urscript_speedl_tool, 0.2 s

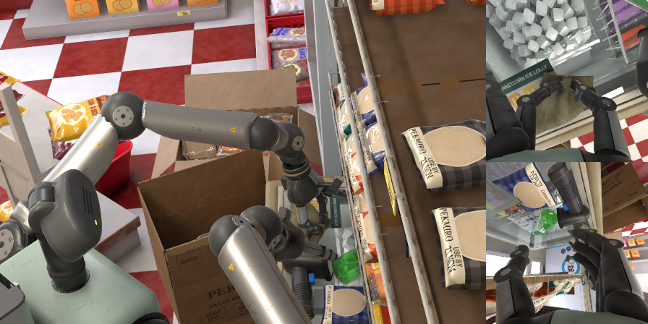R -20 1101 1127, 23 79 57, -93 0 37, 72, tips 0 -72 145, 23 17 147, 0 18 147, -23 17 147. L 32 1266 1366, 23 97 -13, -54 1 -84, 7, tips 0 12 145, 23 -105 127, 0 -13 144, -23 -103 129. Camera 2109, -7 61 79, 99 11 0

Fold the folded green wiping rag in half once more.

speedl(in_tool([0.000, -0.001, 0.001, 0.00, 0.00, 0.00]), a=5) # right
rq_move(109) # right
set_thumb([0.000, 0.000, 0.000]) # right
set_index([0.000, 0.000, 0.000]) # right
set_middle([0.000, 0.000, 0.000]) # right
set_ring([0.000, 0.000, 0.000]) # right
speedl(in_tool([0.010, -0.002, -0.057, 0.06, 0.28, -0.12]), a=5) # left
rq_move(255) # left
set_thumb([0.000, 0.000, 0.000]) # left
set_index([0.000, 0.000, 0.000]) # left
set_middle([0.000, 0.000, 0.000]) # left
set_ring([0.000, 0.000, 0.000]) # left
